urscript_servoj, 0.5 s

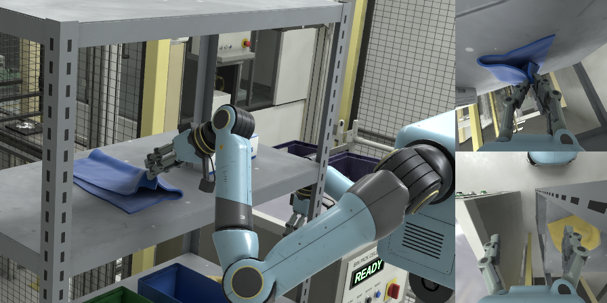R joints 27 0 81 0 -108 0, 515 -241 1100, 0 0 -100, 0 100 0, 104. L joints 31 42 128 32 -102 4, 521 390 1452, 77 14 -62, 9 94 33, 4. Torso joints 747. Camera -530 1491 2004, 58 -75 -31, -77 -64 10
servoj([0.4776, 0.0001, 1.4100, 0.0008, -1.8891, 0.0003]) # right
rq_move(0) # right
servoj([0.5432, 0.7315, 2.2268, 0.5555, -1.7793, 0.0780]) # left
rq_move(246) # left
set_torso([0.747])

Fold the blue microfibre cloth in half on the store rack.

servoj([0.4775, -0.0005, 1.4100, -0.0006, -1.8886, 0.0000]) # right
servoj([0.4319, 0.7594, 2.2529, 0.4919, -1.7355, 0.0472]) # left
rq_move(255) # left
